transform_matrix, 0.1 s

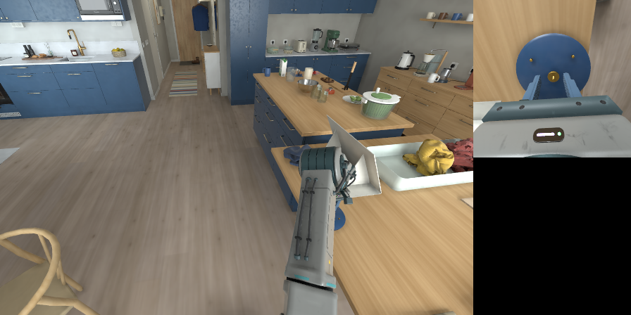R 517 -439 50, 0 1 -100, 9 100 1, 45. Base. Head -15 36. Camera 8 127 800, 78 -21 -59, -26 -97 0
matrix: -0.996 0.087 0.000 0.517 0.087 0.996 0.007 -0.439 0.001 0.007 -1.000 0.050; gripper: 0.045
base: 0.000 0.000 0.000
head: -0.263 0.628

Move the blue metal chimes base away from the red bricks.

matrix: -0.996 0.087 0.000 0.524 0.087 0.996 0.007 -0.437 0.000 0.007 -1.000 0.033
head: -0.260 0.628
